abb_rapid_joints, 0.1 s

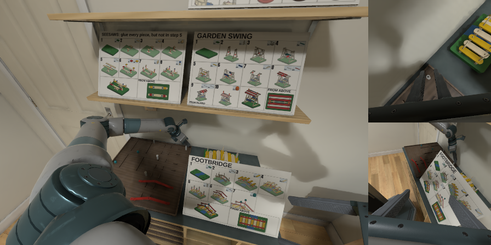R joints 53 44 -41 142 -87 78 -3, 393 -60 344, -1 71 -71, 100 1 0, 113. L joints 38 70 -56 100 -121 48 23, 624 489 77, 49 -9 -87, -17 -99 0, 25. Torso joints 823. Base. Head 42 36. Camera 120 60 743, 60 54 -59, 67 -74 0
T_ROB_R: MoveAbsJ [53.1,44.3,-40.6,142.3,-87.1,78.1,-3.2], vmax, fine, tool0;
T_ROB_R: g_MoveTo 112.6;
T_ROB_L: MoveAbsJ [37.5,69.8,-56.4,99.9,-120.7,48.1,23.1], vmax, fine, tool0;
T_ROB_L: g_MoveTo 25.2;
Set_torso [822.7];
Set_base [0.0,0.0,0.0];
Set_head [41.9,36.0];

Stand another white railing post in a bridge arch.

T_ROB_L: MoveAbsJ [36.9,70.4,-56.5,99.0,-119.9,46.7,21.8], vmax, fine, tool0;
Set_base [0.1,-0.1,0.0];
